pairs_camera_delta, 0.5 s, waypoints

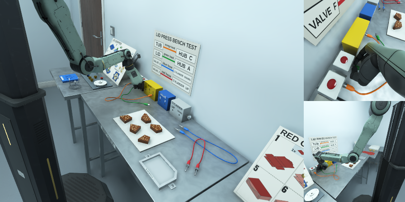R -93 -108 1425, 3 50 87, 51 74 -44, 0, tips 20 42 129, 24 67 132, 8 54 76, -14 51 67. Base. Camera 641, 8 -87 -49

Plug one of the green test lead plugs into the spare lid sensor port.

position x=-3 y=-1 z=-1 rotation rx=+0.3 ry=+0.0 rz=-0.2 thumb thumb_x=+4 thumb_y=+19 thumb_z=-11 index index_x=+4 index_y=-20 index_z=-14 middle middle_x=+0 middle_y=+1 middle_z=-1 ring ring_x=+0 ring_y=+0 ring_z=+0 | base forward=+0 left=+0 turn_left=+0.0
